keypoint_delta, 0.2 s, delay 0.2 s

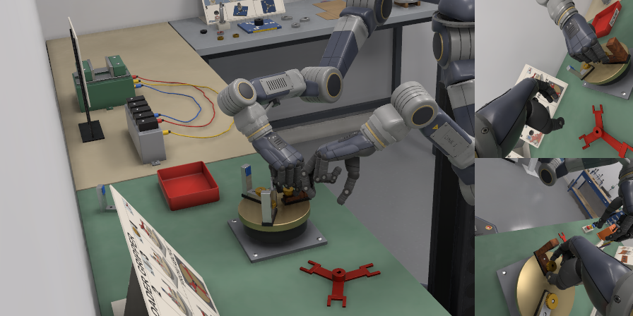R 58 713 1279, 0 100 0, 80 0 -61, 12, tips 12 28 124, 18 66 125, 6 44 70, -10 41 63, -21 40 56. L 125 631 1101, -28 93 -22, 94 23 -24, 42, tips 15 -18 125, 24 -76 125, 6 -75 125, -10 -40 66, -21 -39 59. Base. Camera 1673, -3 44 90, 100 8 0

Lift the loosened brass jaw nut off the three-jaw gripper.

R500500500497500503504500497t502497501i498502500m500500501r500499502l500500502 L500500500504501499496499501t500500500i500500500m500499500r500500500l500499499 B500500500
